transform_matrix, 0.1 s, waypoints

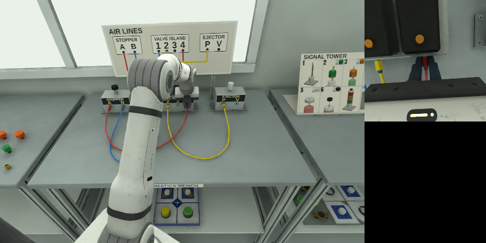R 706 199 58, 26 16 -95, 51 -86 0, 13. Base. Camera -14 -224 648, 65 41 -64, 51 -86 -4
matrix: 0.822 0.505 0.263 0.706 0.481 -0.863 0.155 0.199 0.305 -0.001 -0.952 0.058; gripper: 0.013
base: 0.000 0.000 0.000

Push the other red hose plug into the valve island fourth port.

matrix: 0.828 0.496 0.261 0.706 0.471 -0.868 0.154 0.199 0.303 -0.005 -0.953 0.058; gripper: 0.026
base: 0.000 0.000 0.001
